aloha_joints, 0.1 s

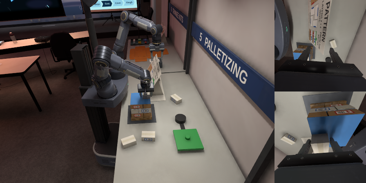R joints 37 28 39 119 -22 45 -85, 372 -171 180, -6 37 -93, -98 -18 0, 66. L joints -24 24 6 88 -20 79 -44, 435 75 362, 0 0 -100, 98 18 0, 66. Torso joints 583. Base. Camera 530 -1178 919, -18 80 -57, 98 17 -7
[-0.420, 0.412, 0.110, 1.542, -0.353, 1.379, -0.765, 0.60, 0.650, 0.481, 0.680, 2.069, -0.378, 0.790, -1.478, 0.60, 0.583, 0.000, 0.000, 0.000]

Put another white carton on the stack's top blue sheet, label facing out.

[-0.420, 0.412, 0.110, 1.543, -0.353, 1.379, -0.765, 0.60, 0.652, 0.471, 0.687, 2.067, -0.369, 0.800, -1.481, 0.60, 0.583, 0.000, 0.000, 0.000]
